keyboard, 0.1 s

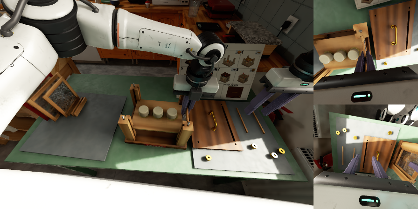R 362 348 236, 0 100 0, -100 0 6, 50. L 118 397 269, 0 100 0, 99 0 -11, 7. Base. Head 6 53. Camera 546, 0 80 61, 100 0 0

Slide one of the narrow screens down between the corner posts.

L> z11
